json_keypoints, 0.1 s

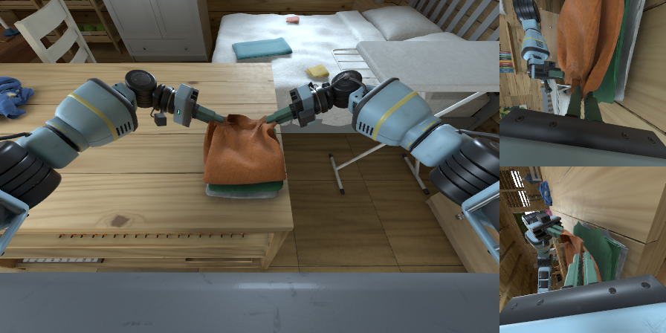R 617 -60 899, -12 91 -40, 16 -38 -91, 6. L 618 91 899, -11 -91 -40, 16 39 -91, 8. Base. Head 0 55. Camera 197 0 1270, 57 0 -82, 0 -100 0
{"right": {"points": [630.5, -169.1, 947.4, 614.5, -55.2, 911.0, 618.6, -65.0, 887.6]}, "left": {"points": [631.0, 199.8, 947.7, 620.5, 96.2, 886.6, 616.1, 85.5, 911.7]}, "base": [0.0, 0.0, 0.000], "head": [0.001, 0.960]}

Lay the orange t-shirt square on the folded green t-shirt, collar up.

{"right": {"points": [633.9, -168.9, 943.9, 618.5, -55.4, 906.0, 621.3, -64.9, 884.0]}, "left": {"points": [634.9, 199.5, 944.3, 623.6, 95.7, 884.0, 620.9, 86.0, 905.9]}, "base": [0.0, 0.1, 0.000]}
